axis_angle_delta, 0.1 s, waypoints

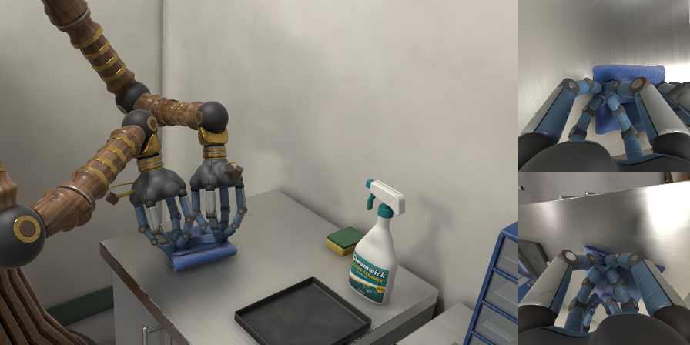R 501 -42 44, 35 -26 -90, 11 97 -24, 19, tips 0 -20 178, 18 0 177, 0 19 177, -19 -1 178. L 604 32 47, 19 -39 -90, -15 -92 37, 20, tips 0 21 178, 19 0 177, 0 -19 177, -20 0 178. Camera 759 -1069 735, -6 90 -42, 99 10 8

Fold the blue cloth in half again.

right position: 0.0 0.0 0.0; gripper: 3.2; thumb: 0.0 -0.6 0.1; index: 0.9 0.1 0.3; middle: 0.0 0.8 0.3; ring: -0.8 0.1 0.2
left position: 0.0 0.0 0.1; gripper: 3.1; thumb: 0.0 0.4 0.1; index: 0.6 0.0 0.1; middle: -0.1 -0.7 0.2; ring: -0.6 -0.1 0.1
